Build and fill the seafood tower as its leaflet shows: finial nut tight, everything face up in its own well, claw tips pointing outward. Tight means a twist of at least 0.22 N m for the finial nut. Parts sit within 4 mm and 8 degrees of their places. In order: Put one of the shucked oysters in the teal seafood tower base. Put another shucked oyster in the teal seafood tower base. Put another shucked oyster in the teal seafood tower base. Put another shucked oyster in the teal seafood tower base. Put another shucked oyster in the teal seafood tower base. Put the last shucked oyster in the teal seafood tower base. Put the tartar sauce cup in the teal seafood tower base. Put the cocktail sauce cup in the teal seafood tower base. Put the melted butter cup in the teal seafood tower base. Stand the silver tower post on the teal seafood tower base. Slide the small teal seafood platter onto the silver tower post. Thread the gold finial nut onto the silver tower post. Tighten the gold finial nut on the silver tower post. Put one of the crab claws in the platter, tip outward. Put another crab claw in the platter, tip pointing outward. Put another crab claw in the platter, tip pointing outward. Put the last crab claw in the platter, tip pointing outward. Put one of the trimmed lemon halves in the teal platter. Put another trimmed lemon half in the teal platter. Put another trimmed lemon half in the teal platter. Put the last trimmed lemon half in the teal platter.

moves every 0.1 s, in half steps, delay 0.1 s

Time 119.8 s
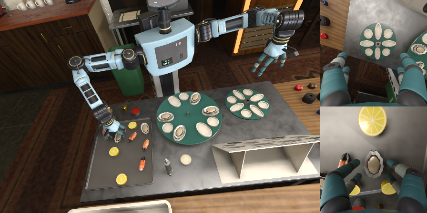C550 R406696364498600501401498515057t519463630i519536631m481536631r481464631e372614426 L612638410500600503408501461112t519566631i519434631m481434631r481566631e615610481

R500520503
R500510503
hold
hold
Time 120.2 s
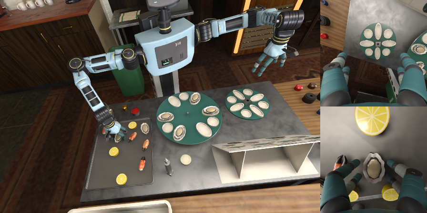C550 R406700364498600500401498515057t519463630i519536631m481536631r481464631e372615425 L612638410500600503408501461112t519566631i519434631m481434631r481566631e615609481

Rt500505500i500495500m500495500r500505500
hold
Ri500495500
Rt500505500i500495500m500495500r500505500
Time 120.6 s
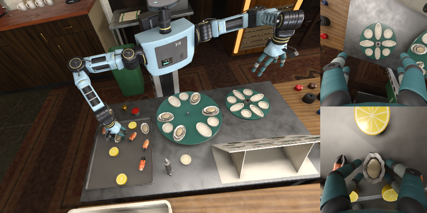C550 R406701364498600500401498515050t519467631i519533631m481533631r481467631e372615425 L612638410500600503408501461112t519566631i519434631m481434631r481566631e615609481

Ri500495500m500495500r500505500
Rt500505500i500495500
Rt500504500i500495500m500495500r500505500
Rt500499500i500500501m500495500r500504500
Rt499500500i500499500m500499500r500501500
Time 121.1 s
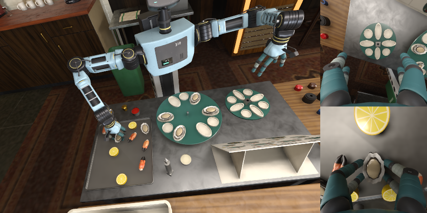C550 R406700364498600500401498515041t519472631i519529631m481528631r481472631e372615425 L612638410500600503408501461112t519566631i519434631m481434631r481566631e615609481

Rt500505499i500492498m500493498r500507498
Rt500510498i500485496m500486497r500513497
Rt500511497i500482495m500483495r500517495
Rt500510498
Ri500484496
Rr500516496
R499494502
R499486502
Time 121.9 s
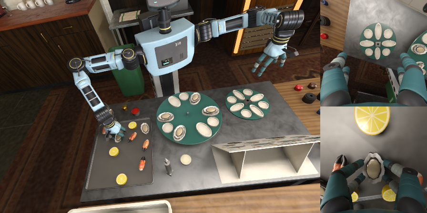C550 R406701364498600500401498515038t519473630i519527631m481527631r481473631e372615425 L612638410500600503408501461112t519566631i519434631m481434631r481566631e615609481

R500472503
R500456503
R502436504
R506416502
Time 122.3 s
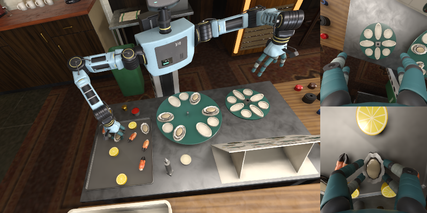C550 R406697364498600500401498515038t519473630i519527631m481527631r481473631e372614426 L612638410500600503408501461112t519566631i519434631m481434631r481566631e615609481

R526414502500496500500
R559426501501490498500
R588450497501484498500
R608470494500482500500
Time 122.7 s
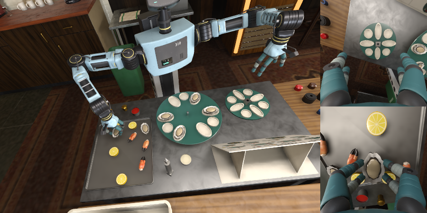C550 R409684364498600500401498513038t519473630i519527631m481527631r481473631e372613428 L612638410500600503408501461112t519566631i519434631m481434631r481566631e615609481

R617484496500480500500
R617490498500480500500
R616492500501480498500
R618492501501480498500
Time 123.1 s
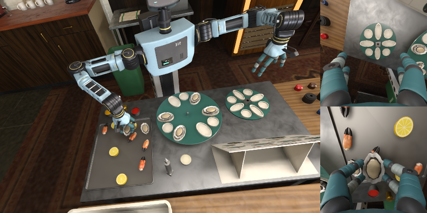C550 R428680363498600500400498502038t519473630i519527631m481527631r481473631e374617416 L612638410500600503408501461112t519566631i519434631m481434631r481566631e615609481

R619490500500480497500e553528403
R623492498498480499500
R623490498498480499500
R622490499500480500500e582524407
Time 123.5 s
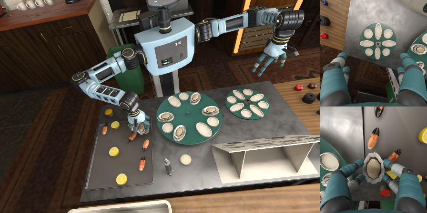C550 R448678363498600500400498491038t519473630i519527631m481527631r481473631e383622400 L612638410500600503408501461112t519566631i519434631m481434631r481566631e615609481

R618488497500480500500
R618490497498480499500
R618492497500480497500
R617494498500480497500
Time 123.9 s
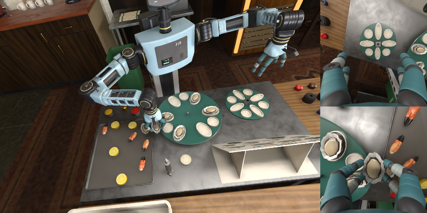C550 R468677362497600500402497479038t519473630i519527631m481527631r481473631e397626384 L612638410500600503408501461112t519566631i519434631m481434631r481566631e615609481

R617494498500480497500
R617494498498480499500
R617496498498480499500
R618496497498480499500
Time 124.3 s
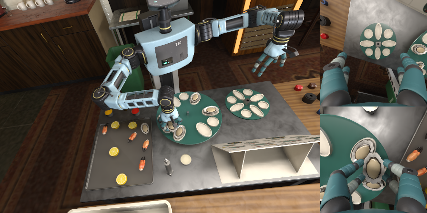C550 R488676361498600500405498468038t519473630i519527631m481527631r481473631e415629375 L612638410500600503408501461112t519566631i519434631m481434631r481566631e615609481

R620496495500480497500
R620494495500480497500
R621494494498480496500
R622498492497480498500
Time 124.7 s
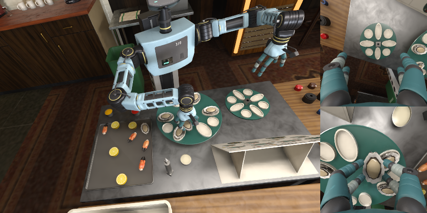C550 R509675360497600500410498457038t519473630i519527631m481527631r481473631e435629371 L612638410500600503408501461112t519566631i519434631m481434631r481566631e615609481

R606516493497482498500
R577540496498486499500
R543556499
R516560499498496496500
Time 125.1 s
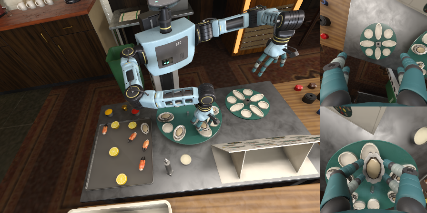C550 R528678359497600500415497448038t519473630i519527631m481527631r481473631e454628372 L612638410500600503408501461112t519566631i519434631m481434631r481566631e615609481

R500550500
R496534499
R496518502
hold
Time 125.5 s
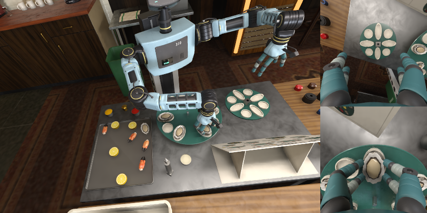C550 R530686358498600499416498446038t519473630i519527631m481527631r481473631e456632373 L612638410500600503408501461112t519566631i519434631m481434631r481566631e615609481

hold
hold
hold
hold
hold
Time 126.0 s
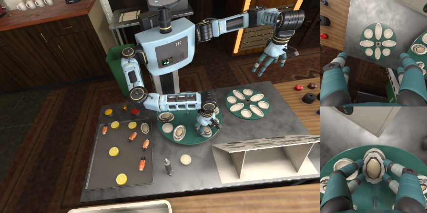C550 R530688359499600499416498446038t519473630i519527631m481527631r481473631e456632373 L612638410500600503408501461112t519566631i519434631m481434631r481566631e615609481

R494500501
hold
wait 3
R493498503500502500500
R492498504t500508498i500488497m500488497r500512497
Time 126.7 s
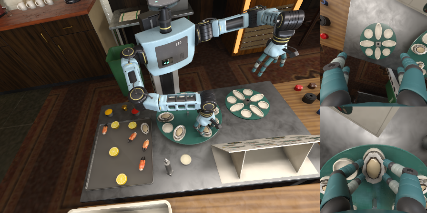C550 R530688359499600499416498446038t519473630i519527631m481527631r481473631e455633373 L612638410500600503408501461112t519566631i519434631m481434631r481566631e615609481

R492498504t500503499i500496499m500496499r500504499
Rt500499500i500501500m500501500r500499500
Rt500497500i500503500m500503500r500497500
Rt500495500i500505500m500505500r500495500
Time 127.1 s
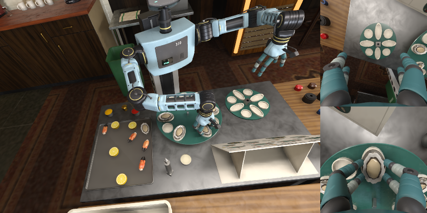C550 R529688359499600499415498447041t519472630i519529631m481528631r481472631e454633373 L612638410500600503408501461112t519566631i519434631m481434631r481566631e615609481

Rt500491500i500509500m500509500r500491500
Rt500493500i500507500
Rm500505500r500495500
hold
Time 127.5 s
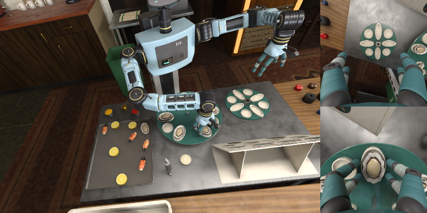C550 R529688359499600499415498447056t519464630i519536631m481536631r481465631e454633373 L612638410500600503408501461112t519566631i519434631m481434631r481566631e615609481

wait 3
R496484502
R495468504
R489446505
R480434508500502500500
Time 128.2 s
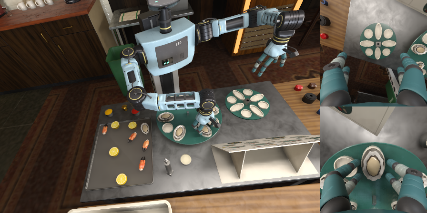C550 R528685359499600499415498447057t519463630i519537631m481536631r481464631e454632373 L612638410500600503408501461112t519566631i519434631m481434631r481566631e615609481

R452442512500504500500
R422460515500506500500
R398480518502508501500
R387492517502510501500
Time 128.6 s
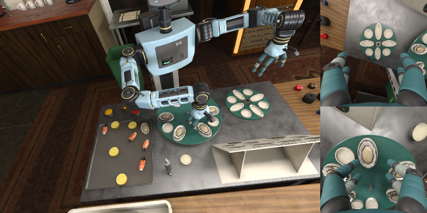C550 R520676361499600498414498449057t519463630i519537631m481536631r481464631e447628371 L612638410500600503408501461112t519566631i519434631m481434631r481566631e615609481

R384498520502510501500
R384498524502510501500
R384498524503508502500
R382498523503508502500
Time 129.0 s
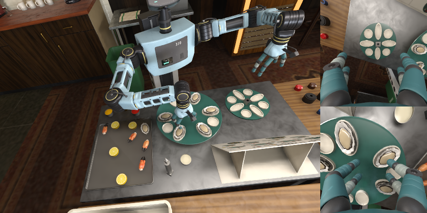C550 R502675364500600498411499454057t519463630i519537631m481536631r481464631e429629371 L612638410500600503408501461112t519566631i519434631m481434631r481566631e615609481

R382500520503508502500
R383500519502510501500
R384500520502510501500
R384500520500510503500
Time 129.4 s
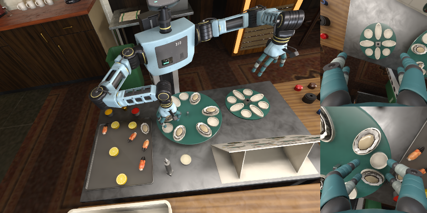C550 R482675367500600498409499458057t519463630i519537631m481536631r481464631e410628377 L612638410500600503408501461112t519566631i519434631m481434631r481566631e615609481

R388500522500508503500
R388500522502508501500
R388500522503510502500
R386504521502510501500
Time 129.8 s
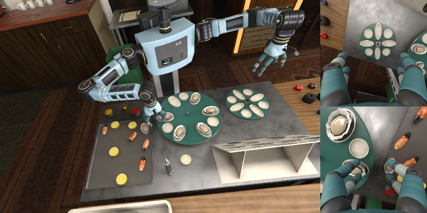C550 R464675371499600498407499463057t519463630i519537631m481536631r481464631e393625388 L612638410500600503408501461112t519566631i519434631m481434631r481566631e615609481

R396516521502508501500
R410532521502506501500
R441546517
R470552510
